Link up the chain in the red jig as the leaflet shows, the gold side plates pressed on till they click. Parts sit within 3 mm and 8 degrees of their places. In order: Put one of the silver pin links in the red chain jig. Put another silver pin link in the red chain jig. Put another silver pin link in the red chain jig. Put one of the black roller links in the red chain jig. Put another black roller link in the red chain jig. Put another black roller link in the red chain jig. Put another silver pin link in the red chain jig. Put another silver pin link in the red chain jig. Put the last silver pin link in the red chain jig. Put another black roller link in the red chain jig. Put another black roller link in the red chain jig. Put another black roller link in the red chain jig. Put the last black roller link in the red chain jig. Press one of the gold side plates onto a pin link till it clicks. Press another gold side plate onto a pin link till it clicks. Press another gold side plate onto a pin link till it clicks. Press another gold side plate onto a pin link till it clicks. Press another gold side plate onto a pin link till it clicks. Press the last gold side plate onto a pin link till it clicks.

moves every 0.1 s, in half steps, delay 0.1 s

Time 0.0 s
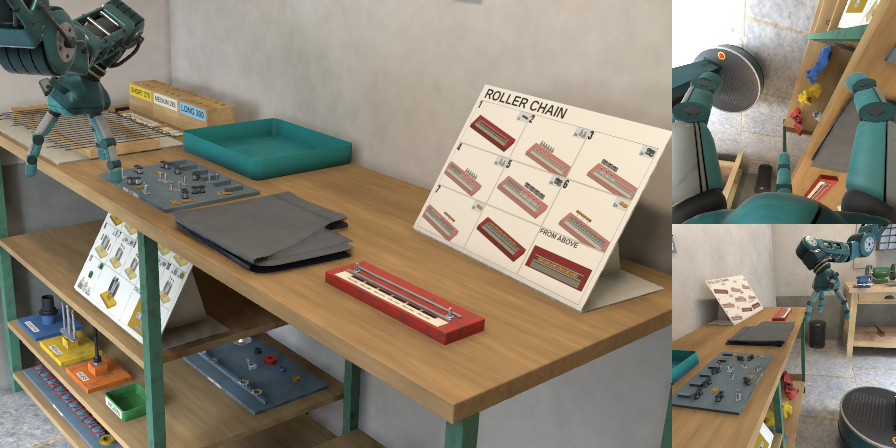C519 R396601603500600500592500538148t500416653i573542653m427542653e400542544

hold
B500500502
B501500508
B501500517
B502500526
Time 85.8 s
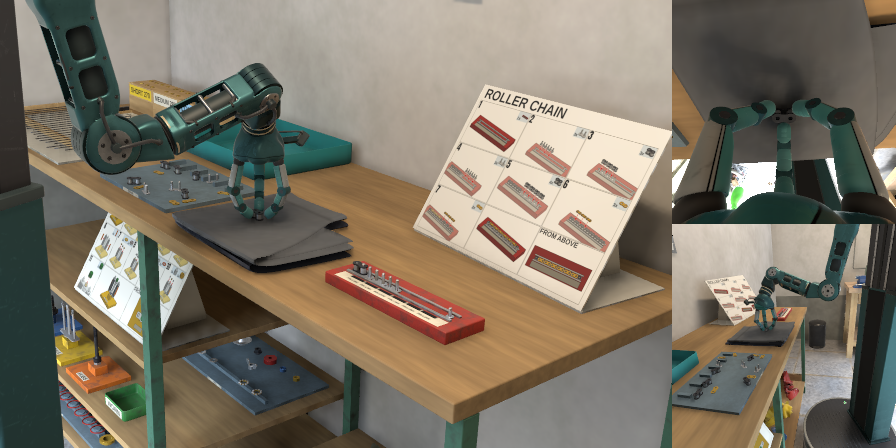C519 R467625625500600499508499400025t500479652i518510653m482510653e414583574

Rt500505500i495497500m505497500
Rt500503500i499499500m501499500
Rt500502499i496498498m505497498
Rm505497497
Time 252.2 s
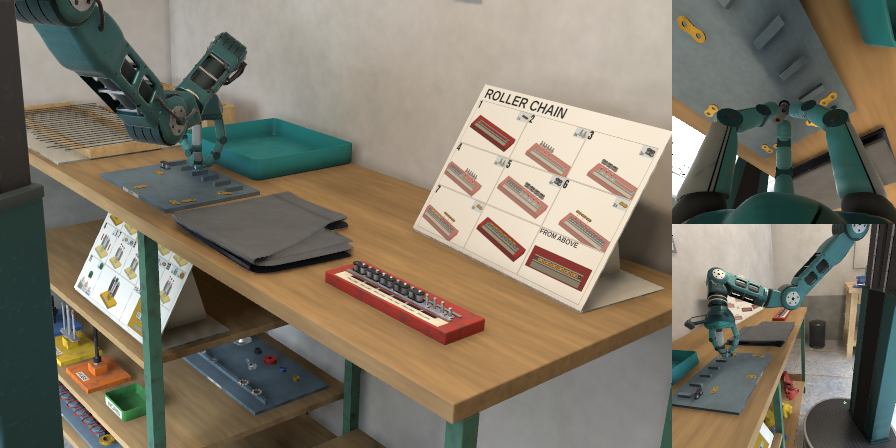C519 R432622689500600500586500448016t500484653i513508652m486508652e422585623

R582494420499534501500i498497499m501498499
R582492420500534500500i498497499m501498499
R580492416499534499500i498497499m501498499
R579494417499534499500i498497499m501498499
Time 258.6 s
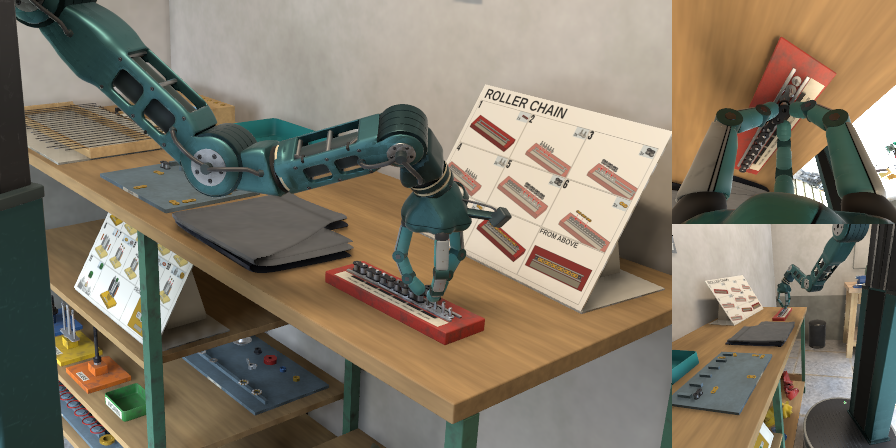C519 R537625539500600500422500438016t500484652i514508653m486508652e462582547

Ri498497499m501498499
Ri498497499m501498499
R499502499i498497498m501498499
R497510500i498497498m501498499
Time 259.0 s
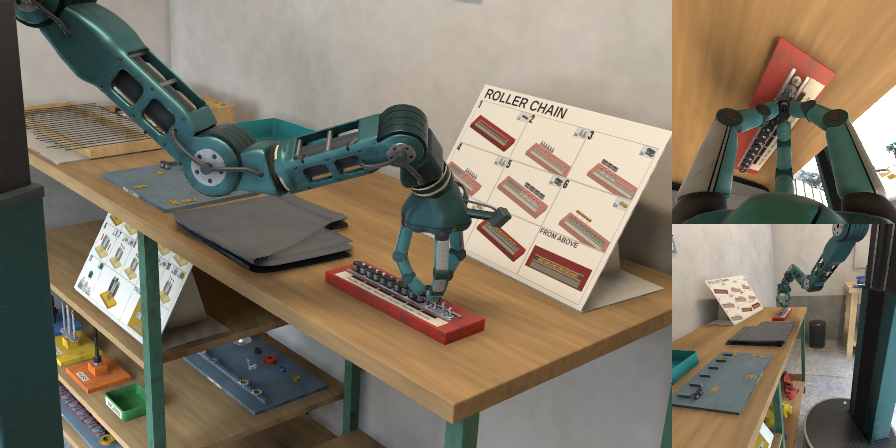C519 R537625539500600500422500438016t500484652i514508653m486508652e462582547

R497518500i498497498m501498499
R499518501i498497499m501498499
R500510500500502500500i498497499m501498499
R500504500i498497499m501498499
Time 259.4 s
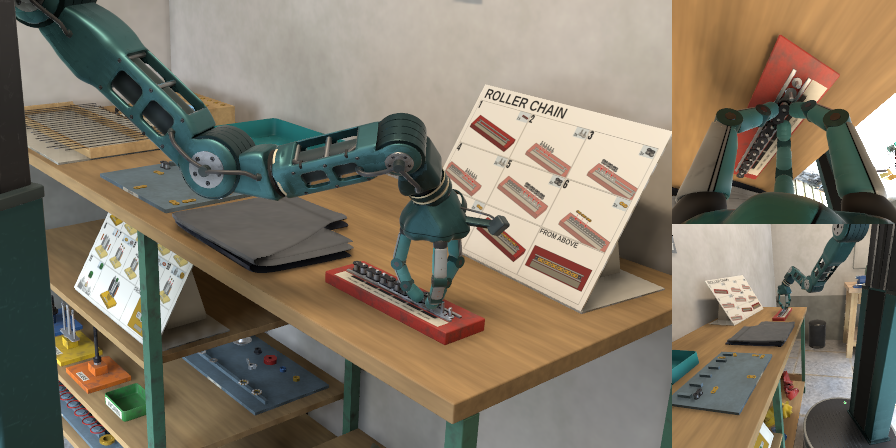C519 R537628539500600500422500438016t500484652i514508652m486508652e461583547

R500502500i498497499m501498499
R503500503i498497499m501498499
R504500504i498497499m501498500
Ri498497499m500498500
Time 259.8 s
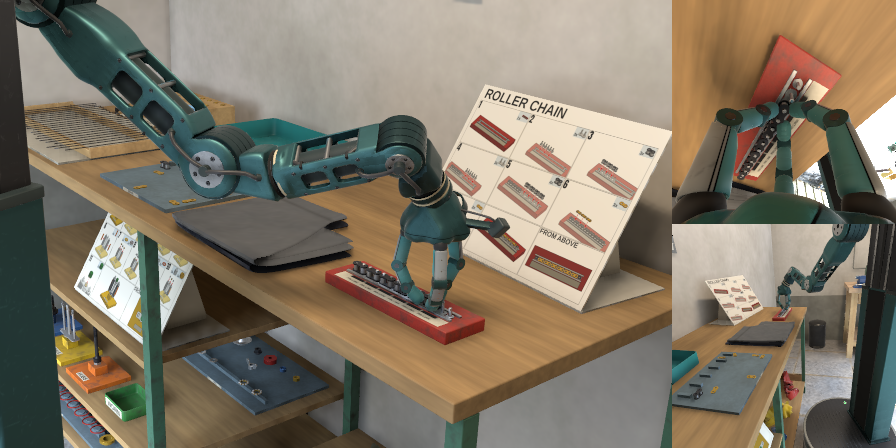C519 R537628539500600500421500439016t500484652i514508652m486508652e461583547

Ri498497499m501498500
R500500500i497497499m501498500
R499500499i497497499m501498500
Ri497497499m501498499
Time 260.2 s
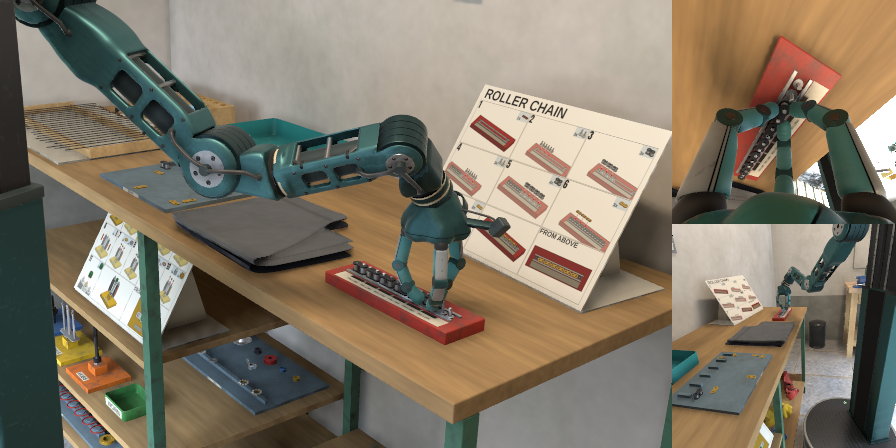C519 R537628539500600500421500439016t500484652i514508653m486508652e461582547

Rt500503499i498498499m501498499
Rt500501500i500499500m500499500
Rt500499500i501500500m499500500
Rt500499500i501501500m498501500
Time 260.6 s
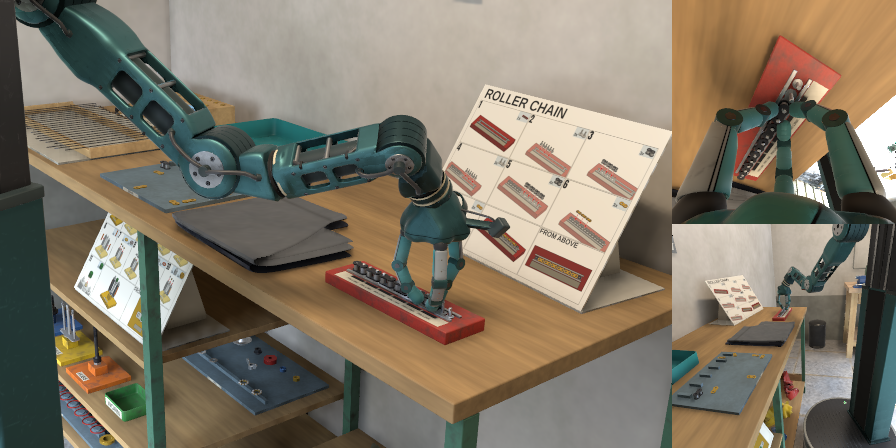C519 R537628539500600500421500439017t500483653i514508653m486508652e461583547

Rt500498500i502501500m498501500
Rt500498500i503502500m497502500
Rt500497499m497502500
Ri503501500
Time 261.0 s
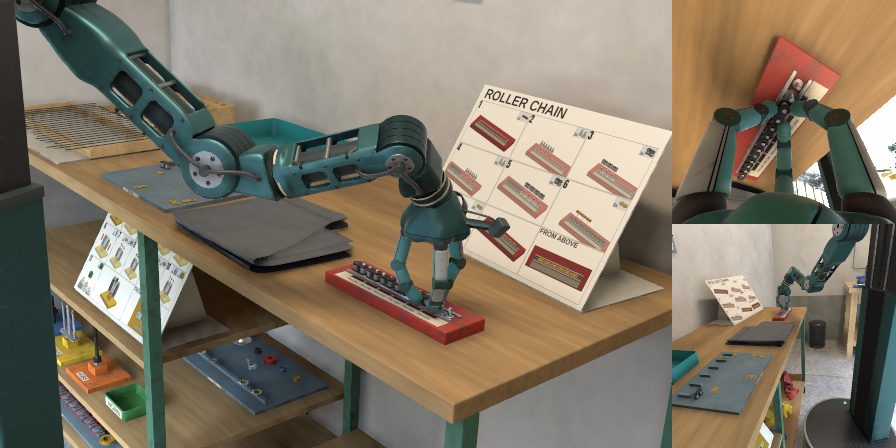C519 R537628539500600500421500439022t500481653i516509653m483510652e461583547

Rt500498500
hold
R500498500
R499486499
R499470499
